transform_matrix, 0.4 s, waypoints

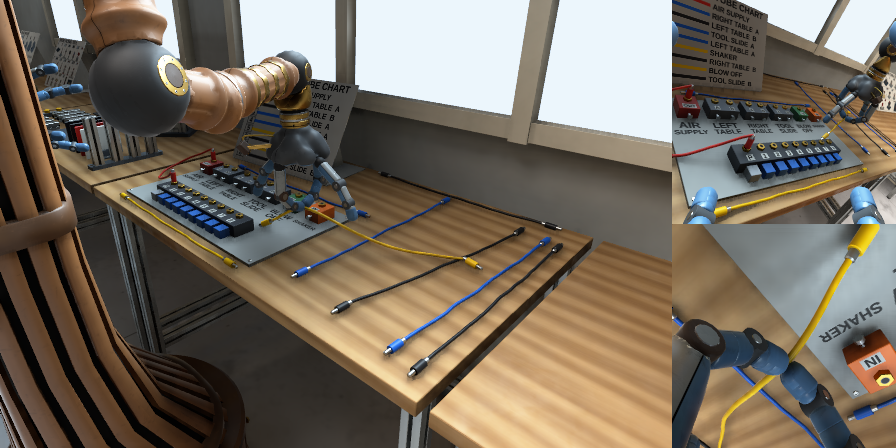R 384 -280 84, 1 -7 -100, 99 14 0, 0, tips 0 -9 164, 140 0 161, 0 10 165, -132 0 164. L 122 296 244, 84 -55 2, -19 -26 95, 195, tips 0 110 179, 110 0 179, 0 -109 179, -109 0 179. Camera -220 -1006 505, 63 64 -44, 72 -70 0
right matrix: -0.139 0.990 0.011 0.384 0.988 0.139 -0.068 -0.280 -0.069 0.002 -0.998 0.084; gripper: 0.000; thumb: 0.000 -0.009 0.164; index: 0.140 0.000 0.161; middle: 0.000 0.010 0.165; ring: -0.132 0.000 0.164
left matrix: 0.513 -0.189 0.837 0.122 0.795 -0.264 -0.547 0.296 0.324 0.946 0.015 0.244; gripper: 0.195; thumb: 0.000 0.110 0.179; index: 0.110 0.000 0.179; middle: 0.000 -0.109 0.179; ring: -0.109 0.000 0.179

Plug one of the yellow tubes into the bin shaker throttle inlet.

right matrix: -0.128 0.992 0.003 0.384 0.991 0.128 -0.023 -0.278 -0.023 0.000 -1.000 0.057; thumb: 0.000 -0.003 0.160; middle: 0.000 0.002 0.159; ring: -0.134 0.000 0.163
left matrix: 0.514 -0.189 0.837 0.122 0.795 -0.262 -0.547 0.296 0.323 0.946 0.015 0.244; middle: 0.000 -0.110 0.179; ring: -0.110 0.000 0.179
